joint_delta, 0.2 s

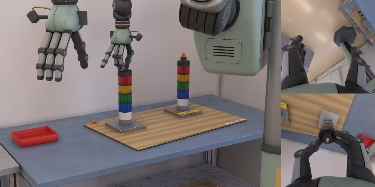R joints 122 41 -131 96 -69 21 61, 560 -305 270, 0 0 -100, 19 98 0, 33, tips 0 -27 145, 23 24 147, 0 24 147, -23 100 132. L joints 14 130 -6 127 -72 36 -144, 338 446 405, 0 0 -100, 0 -100 0, 126, tips 0 76 145, 23 -74 147, 0 -74 147, -23 -74 147. Torso joints 796. Base. Camera -246 1357 608, 39 -89 -24, -92 -40 0

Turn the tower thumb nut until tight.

R499495499502504499216499t500502500i500500500m500500500r500502498 L499499500500500499501500 T501 B500500500
